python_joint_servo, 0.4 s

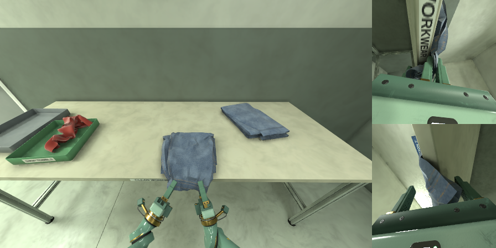R joints 15 8 -52 58 -119 -84 82, 460 -61 785, 81 25 53, 55 1 -84, 91. L joints -4 4 -19 84 -33 46 -93, 447 52 803, 79 -53 31, -37 0 93, 8. Torso joints 290. Base. Head 0 37. Camera 172 0 1339, 80 0 -60, 0 -100 0
right.servo_j([0.267, 0.143, -0.899, 1.013, -2.079, -1.475, 1.423])
right.gripper.move(0.091)
left.servo_j([-0.062, 0.064, -0.340, 1.474, -0.581, 0.802, -1.628])
left.gripper.move(0.008)
torso.move(0.290)
base.move(0.000, 0.000, 0.000)
head.move(0.001, 0.649)

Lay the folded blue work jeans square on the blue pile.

right.servo_j([0.198, 0.181, -0.874, 1.133, -2.117, -1.410, 1.365])
right.gripper.move(0.083)
left.servo_j([-0.062, 0.064, -0.341, 1.477, -0.581, 0.801, -1.627])
head.move(0.000, 0.651)
